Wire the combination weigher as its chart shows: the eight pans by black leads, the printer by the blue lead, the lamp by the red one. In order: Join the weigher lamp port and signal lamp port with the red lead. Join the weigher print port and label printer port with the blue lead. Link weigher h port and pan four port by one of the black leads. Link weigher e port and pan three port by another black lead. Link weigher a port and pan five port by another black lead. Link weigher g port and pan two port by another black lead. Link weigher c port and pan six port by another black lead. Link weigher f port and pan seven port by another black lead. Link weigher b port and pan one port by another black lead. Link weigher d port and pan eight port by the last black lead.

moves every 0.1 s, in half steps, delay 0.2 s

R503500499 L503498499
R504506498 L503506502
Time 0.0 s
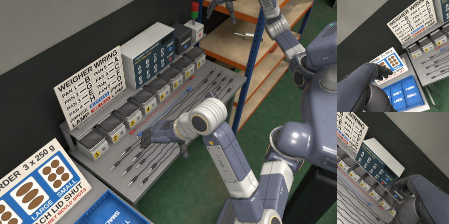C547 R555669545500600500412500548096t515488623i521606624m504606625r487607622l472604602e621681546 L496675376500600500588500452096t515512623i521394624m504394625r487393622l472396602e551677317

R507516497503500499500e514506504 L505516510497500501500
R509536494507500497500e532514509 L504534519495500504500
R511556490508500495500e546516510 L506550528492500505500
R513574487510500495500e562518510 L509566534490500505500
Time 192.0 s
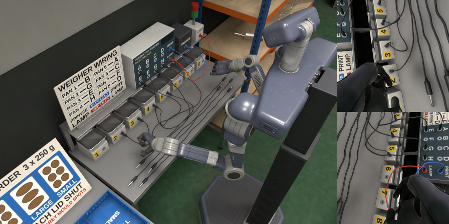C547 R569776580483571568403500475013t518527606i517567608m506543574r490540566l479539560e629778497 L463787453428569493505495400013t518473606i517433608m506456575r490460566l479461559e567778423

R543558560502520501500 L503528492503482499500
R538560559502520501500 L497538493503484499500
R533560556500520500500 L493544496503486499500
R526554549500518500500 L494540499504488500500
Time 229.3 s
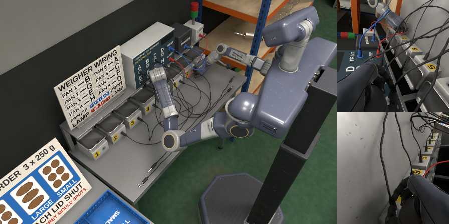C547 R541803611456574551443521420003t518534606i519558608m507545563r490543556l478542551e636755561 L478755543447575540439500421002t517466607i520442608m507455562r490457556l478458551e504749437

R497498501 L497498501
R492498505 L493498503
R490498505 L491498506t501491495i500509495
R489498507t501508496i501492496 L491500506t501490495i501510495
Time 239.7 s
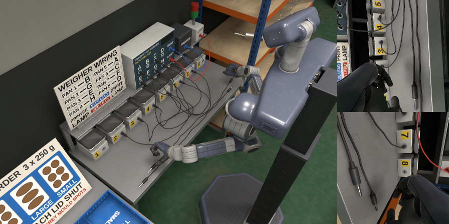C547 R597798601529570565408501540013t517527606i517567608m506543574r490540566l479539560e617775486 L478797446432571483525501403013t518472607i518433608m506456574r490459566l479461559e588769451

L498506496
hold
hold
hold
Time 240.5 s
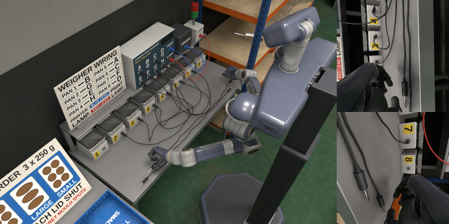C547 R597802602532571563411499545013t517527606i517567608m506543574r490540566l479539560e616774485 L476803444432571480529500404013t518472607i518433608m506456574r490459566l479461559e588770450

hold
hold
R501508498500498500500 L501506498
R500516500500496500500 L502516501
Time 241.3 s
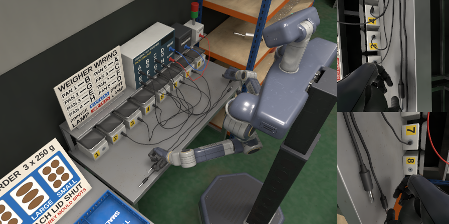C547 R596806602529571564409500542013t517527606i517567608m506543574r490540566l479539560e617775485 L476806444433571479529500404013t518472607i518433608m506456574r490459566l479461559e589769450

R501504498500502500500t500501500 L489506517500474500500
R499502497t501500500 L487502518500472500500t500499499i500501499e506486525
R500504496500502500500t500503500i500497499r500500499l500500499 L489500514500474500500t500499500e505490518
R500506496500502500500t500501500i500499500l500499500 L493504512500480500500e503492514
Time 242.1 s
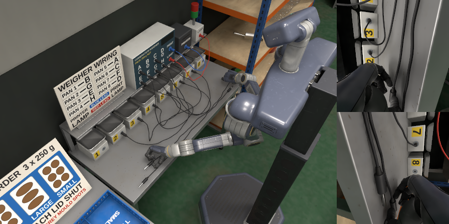C547 R596811602529571564409500542010t517529606i518565607m506543574r490540566l479539559e617774484 L473810449442571460556500417011t517472606i518435607m506456574r490459566l479461559e591765457

Lt501495499i501505499m500500497r500500497l500500498
Rt501503500i501496500 Lt501492497i501508497
Rt501504500 Lt502488496i502511496m500500497r500500497l500500497
Ri501495500 Lt502488495i502511495m500500497r500500497
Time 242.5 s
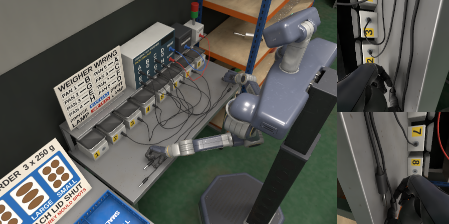C547 R596810602529571564409500542009t517530606i518565608m506543574r490540566l479539560e617774484 L473811449441570460556500417009t517470605i518436606m507456573r490459565l479461559e591766456

Rt500503500i500495500 Lt502488495i502510496m500500497l501499498
Ri500495500 Li502511495m500500497r500500497l501499498
R502498497i499500500 L502496497t502487494i502512495m500500497r500500497l501499498
R503488495t501503498i501495498m500500499r500500499l500500499 L504488498i502513495m500500497l500500498
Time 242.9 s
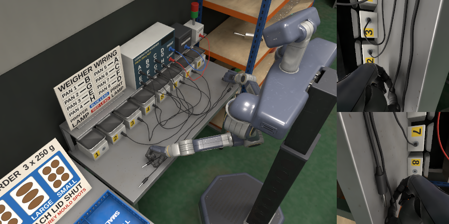C547 R596810602529571565409499542004t517533606i518561608m506543574r490540566l479539560e617774484 L473811449441570460556500417002t517465605i519440606m507456569r490460561l479461556e591766456

R504476493t502509494i502490494m500500497r500500497l500500497 L506474499t502488494i502512495m500500497r500499497l500500498
R505468492l501500497 L508466498t501493496i501507497m500500497l500500498
R505470492t501504497i501495497m500500497r500500497 L509470496t501495497i501505498l500499498
R501478494i501496498m500500497r500500497l501501497e490496496 L507480497m500499498r499499499
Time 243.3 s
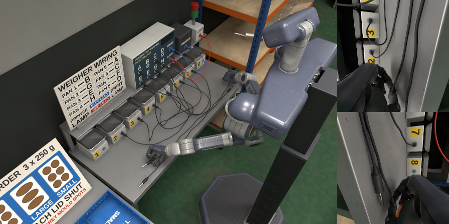C547 R596808601529571564409500542002t517534606i518559607m506543573r490540565l479539559e617774484 L473808449441571460556500417002t518465606i519440607m507456565r491459558l479460553e592765457

R499488497500502500500m500500497r500500497e490496496 L503490499t500494497
R501496498t500506498i501494498m500500497r500500497l500500498 Lt500493496i501506497r499499499l500499500
Rm500500497r500500497l500500498
hold
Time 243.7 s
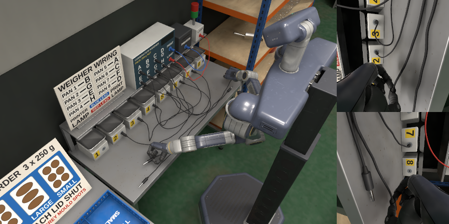C547 R597803600530571564409500542003t518534606i519559607m506543569r490540561l479540555e615774483 L475803449441571460556500417002t518465606i519441607m507455563r490458556l479459551e593764458

Rt500507497i501493497m500500497r500501497l500501498
R499498497 L501498498
R496490495500496500500 L498496499500502500500
R489476491500490500500m500501499r499501499l500501499 L493494500498506499500
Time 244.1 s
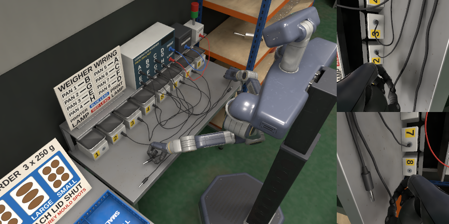C547 R597803600530571564409500542003t518534606i519558607m506543565r491540558l479540553e615773483 L475803449441571460556500417002t517465606i519441607m507455562r490458556l478458551e593764458

R482458487502484501500 L486490503497510501500e484522469
R473442483500478500500 L482486505496514500500e480530457
R466426479500474500500m500501499r500502499 L479480508494518499500
R463416477500470500500t501508496l500500499 L474476507493520500500
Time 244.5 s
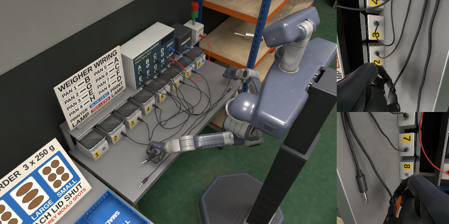C547 R594798598525571566407499536003t517534606i518558608m506544563r490541557l478541552e616774483 L473802450440570462552498415002t517465606i519441607m507455562r490458556l478458551e591766454

R458414473500468500500t501510495i502491495 L474476507493522500500e455534436
R457414471500468500500t501512494i502490494 L474476507493524500500e450534422
R453414466499470502500t501513493i502488493 L473476509493522500500
R451418462499472502500t502514492i503487492 L473478509493522500500
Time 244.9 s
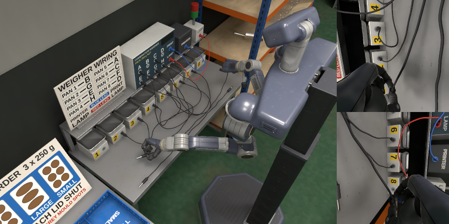C547 R585781594510570570401500514003t517534606i518558608m506545562r490543556l478542551e623777491 L467797452435568467539493408002t517465606i519441607m507455562r490458556l478458551e583773443

R448424458500476500500t502516491i503485492 L475484506493522500500
R448430455500476500500 L477490502493522500500
R449432454500476500500t501512494i502489494e537476625 L478494498493522500500
R449432454499478502500t501513493i502488493 L480498494494522499500
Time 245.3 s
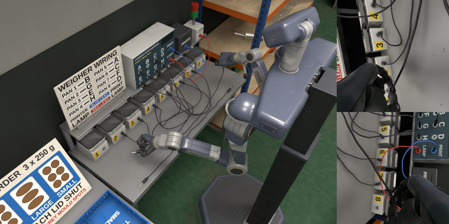C547 R573763585495570571400500493003t518534606i518558608m506545562r490543556l478542551e634778511 L461793454430567475523487403002t517465606i519441607m507455562r490458556l478458551e571778427

R449432454499478502500t501512494i502490494 L479500492494522499500
R447432453500478500500t501511495i502491495 L478502493493522500500
R446434450500478500500t501508496i502493496 L478504493493522500500
R447438448499476502500i501493496 L479502492493522500500
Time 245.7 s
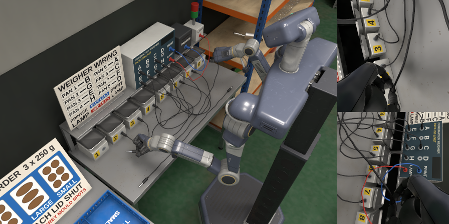C547 R561748575483571569403500476003t517534607i518558608m506545562r490543556l478542551e638771538 L456792454427566483506482402002t517465606i519441607m507455562r490458556l478458551e560778416

R445448444499476502500 L481500493493522500500
R444460439500478500500 L482502496491522499500
R440474434500480500500 L480504494491522499500
R435486431500480500500 L478504493493522500500
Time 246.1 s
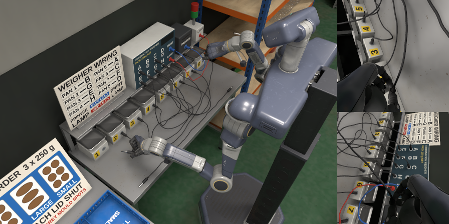C547 R548735564471571565409500460003t518534607i518558608m506545562r490543556l478542551e627758558 L451793453425565492490476404002t517465606i519441607m507455562r490458556l478458551e551776407

R436494429499480502500 L480502494493522500500
R437498427499478502500 L480502494493522500500t501494498r500499500
R437500427502478501500e446480499 L481500493493522500500e457474471
R436500429502480501500 L481500493493522500500
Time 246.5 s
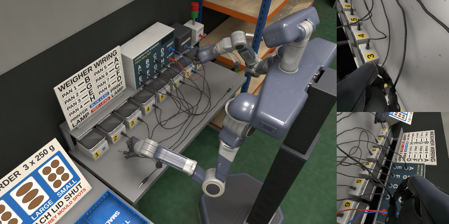C547 R533732548462571559416500446003t518534607i518558608m506545562r490543556l478542551e612752563 L446794453424565500473470408002t517465606i519440607m507455562r490458556l478458551e542772401

R434500433499480502500t501510495i502491495 L481504493493522500500
R433500437499478502500t501512494i502490494 L480506494491522499500
R431500456499480502500t501513493i502488493 L479510496491522499500
R429504481499482502500t501515492i502487492 L475514498493522500500
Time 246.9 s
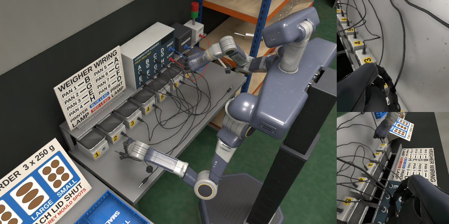C547 R518732532453571553425500434003t518534607i518558608m506545562r490543556l478542551e599747561 L441795451425566509459465416002t518465606i519441607m507455562r490457556l478458551e534766396

R425510510499482502500t501516491i503486491 L473518502493520500500
R423516532499482502500t502516491 L471518505493516500500
R426516546501486503500i497486491 L472516511496512500500
R435514547501488503500i501484490 L474514515498508499500
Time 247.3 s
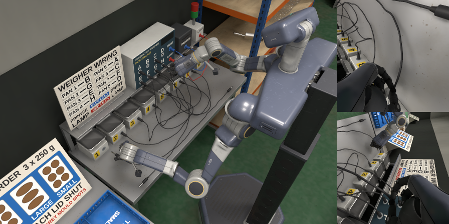C547 R501733527446571546435500424001t516535606i524557608m506545562r490543556l478542551e591744559 L435799451428567517445460427002t518465606i519441607m507455562r490457556l478458551e525761395

R450510542 L478508517
R463506533499496502500 L483504515
R476504523t503515491i503486491 L490500512
R489502514t502510494i502490494 L495500508
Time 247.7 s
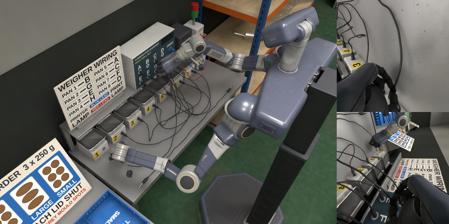C547 R486737535443571541442500418003t516534607i518558609m506545562r490543556l478542551e588741559 L429802454429568521440459431002t518465606i519441607m507455562r490457556l478458551e517757398

R497500508t502508496i502492496 L501498503499500502500
L502498501
hold
hold
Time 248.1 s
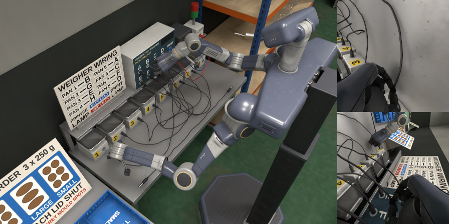C547 R482738539442571540443500418003t517534607i518558608m506545562r490543556l478542551e587740558 L427803456429568520441458431002t518465606i519441607m507455562r490457556l478458551e515756399

hold
hold
R506498501 L504496500
R505498503
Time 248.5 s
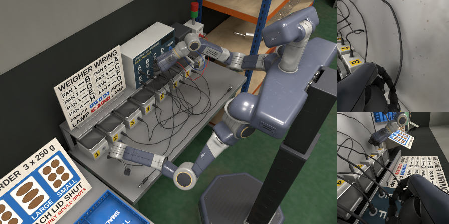C547 R482738539442571540443500418003t517534607i519558608m506545562r490543556l478542551e587740559 L426803456429567520441458431002t518465606i519441607m507455562r490457556l478458551e515756400

R505498503 L504498500
hold
hold
hold
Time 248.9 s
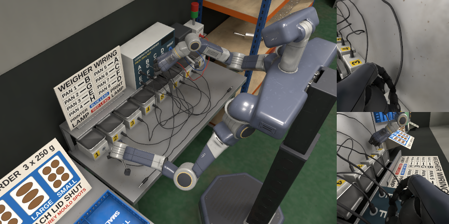C547 R482738539442571540443500418003t517534607i519558608m506545562r490543556l478542551e587740559 L427803456429567520441458431002t518465606i519441607m507455562r490457556l478458551e515756399

R499498502497502493500 L501496503
R495498504493502489500 L497496505500498500500
R491496506491502487500 L496496507
R491498506492502490500 L495496508500498500500
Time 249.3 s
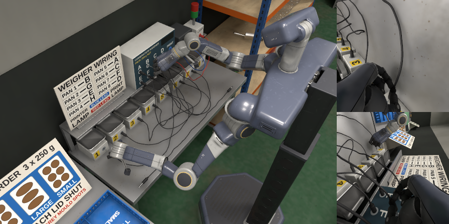C547 R482737540445573539442500418003t517534607i519558608m506545562r490543556l478542551e587739559 L426802457429567520441458431002t518465606i519441607m507455562r490457556l478458551e515756400

R493498507494502494500 L495496508
R496498507498502499500e495488504 L495498508
R496496507501500503500 L495498508
R495498508502500504500 L494496506
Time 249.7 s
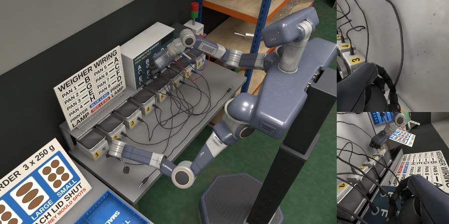C547 R479738541450579536441500419003t517534607i519558608m506545562r490543556l478542551e583735558 L425802458429568519442458430002t518465606i519441607m507455562r490457556l478458551e513755401

R495498504502500504500 L495496504
R496500502502500504500 L497498505
hold
hold
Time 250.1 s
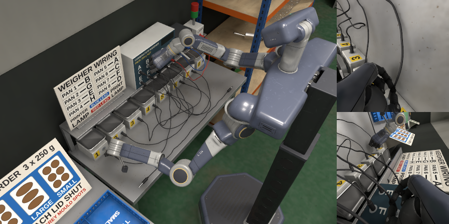C547 R478737542448577537441500419003t518534607i519558608m506545562r490543556l478542551e583734559 L423802460429568519442458430002t518465606i519441607m507455562r490457556l478458551e512754402

hold
hold
R501498503 L499498502
R499498506 L494498506
R496498507 L493498507t501492496i501507496
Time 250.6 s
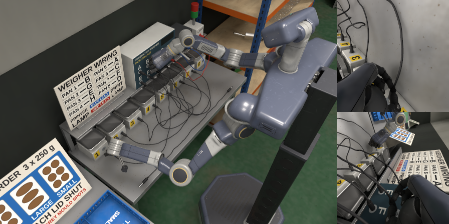C547 R477738542448576538441499419003t518534607i519558608m506545562r490543556l478542551e583734559 L423802460429568519442458430002t518465606i519441607m507455562r490457556l478458551e511754403

R495500508t501510495i501491495 L492498509t501491496i501509496
Rt501512494i501490494 Lt500489495i501510495
Rt501510495i501492495 Lt500491496i501508496
R501498503t500503499i500497499 Lt500497499i501503499
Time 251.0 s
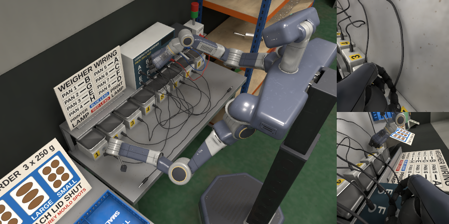C547 R476737543448576538441500419003t518534607i519558608m506545562r490543556l478542551e582734558 L421802461429568519442458430002t519465606i519441607m507455562r490457556l478458551e510753404

Rt500499500i500501500 Lt500501500i500499500
Rt500497500i500502500 Lt500502500i500498500
Rt500496500i500504500 Lt500504501i500496500
Rt500496500i500504500
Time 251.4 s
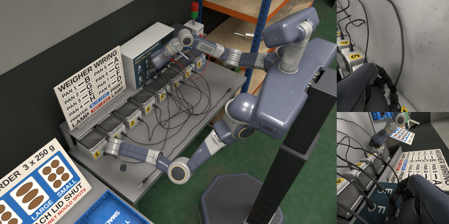C547 R476737543448576538441500419004t518533607i519558608m506545562r490543556l478542551e582734558 L421803461429568519441458430003t519466606i519441607m507455562r490457556l478458551e510753404

R504498500t500498500i500505500m500500501r500500501l500500501 Lt500502500m500501502r500501501l500501501
Rt499500500i499503500m500499505r500498504l500499504 Lm500501506r500500503l500500503
R506498499m500498507r500499503l500499503 L506498499t499501499i499499500m500501508r500501504l501502505
R510500495503502502500m500498508r500498506l501498505 L509500494501500503500i499499501m500501507r500503504l500501503
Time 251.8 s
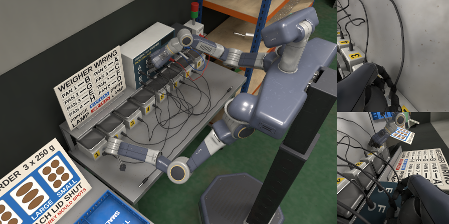C547 R476738544448576538441500419011t518529607i519563608m506545563r490543556l478542551e582734558 L421802462429568519442458430008t518469607i519437607m507455563r490457556l478458551e509753404

R515502491507504507500m500500506r500499504l501500503 L514500490502498504500m500500506r500503504l501503504
R519502488508504510500m500500504r500500504l500500503 L517500487504498505500r500502504
R519502488506504509500m500501503r500500502l500500502 L516500489504500505500r500500502l501501503
Rr500500502 L511500493502500504500r500500502
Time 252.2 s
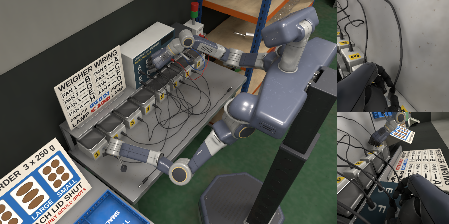C547 R477738543446574541440500420010t518529607i518564608m506543571r490541562l478540556e584735559 L422803460428566519443458430009t518470606i518436608m507457572r490460561l478460556e512754403

R506500499501502503500r500500502
Rr500500502l501500501 Lr500500502l500499501
R503500499500500500500 L502498501r500499501
Lr500499501
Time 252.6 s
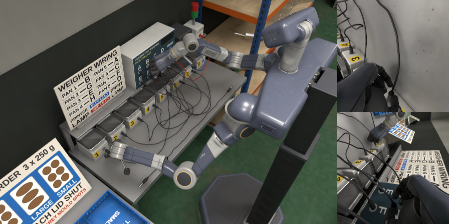C547 R479738541444570544438500421010t518529607i518565608m506544574r490541565l478540558e586738559 L424803458426564520444458429009t518470606i518436608m507456574r490461565l479461559e515757401

Rt500505500i500495500l500499501 Lt500495500i501505500
hold
Ri500495500 Li501505500
Ri501495500 Li500504500
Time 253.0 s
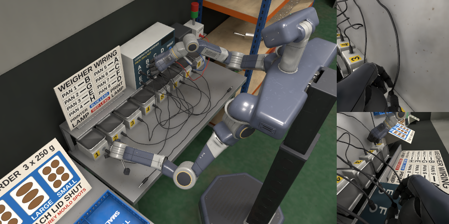C547 R479738541444571544438500421007t518532607i518562608m506544574r490541566l479539559e586739559 L424803458426564520444458429006t518468606i518438608m507456574r490460566l479461560e515757401

Rt500501500
Rt500502500 Lt500499500
Rt500503500 Lt500498500
Rt500501498i500497498m500500499 Lt500498499i501504498l500500499
